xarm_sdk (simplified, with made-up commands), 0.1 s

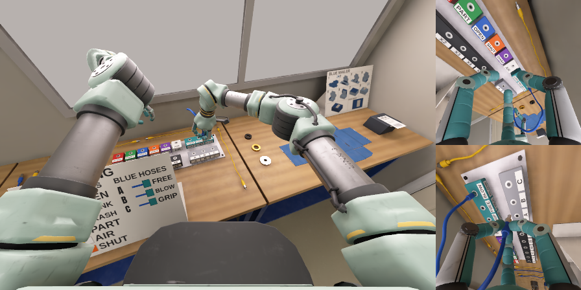R 624 70 152, 15 20 -97, -89 46 -5, 7, tips 0 -15 143, 9 4 142, -9 5 143. L 656 324 234, 12 -16 -98, 96 27 8, 37, tips 0 27 147, 23 -13 146, -23 -14 147. Base. Head 0 46. Camera 112 -4 624, 69 0 -72, 0 -100 0
right.set_servo_cartesian([624.0, 70.4, 152.2, -177.2, 14.2, -116.5])
right.set_gripper_position(42)
right.move_thumb(0.0, -14.9, 143.5)
right.move_index(8.6, 4.4, 142.4)
right.move_middle(-9.0, 4.5, 142.7)
left.set_servo_cartesian([656.3, 324.1, 234.2, 175.4, 10.7, 104.8])
left.set_gripper_position(224)
left.move_thumb(0.0, 26.6, 147.0)
left.move_index(23.2, -13.3, 146.4)
left.move_middle(-23.0, -13.8, 146.8)
base.move(0.0, 0.0, 0.0)
head.move(0.1, 45.8)

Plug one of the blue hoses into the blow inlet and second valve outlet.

right.set_servo_cartesian([621.3, 75.4, 153.8, -176.9, 14.1, -116.3])
right.set_gripper_position(101)
right.move_thumb(0.0, 11.9, 124.6)
right.move_index(-12.4, -14.7, 121.4)
right.move_middle(10.9, -14.5, 124.8)
left.set_servo_cartesian([653.5, 329.6, 234.8, 175.4, 11.0, 104.9])
left.set_gripper_position(225)
left.move_index(23.4, -13.3, 146.4)
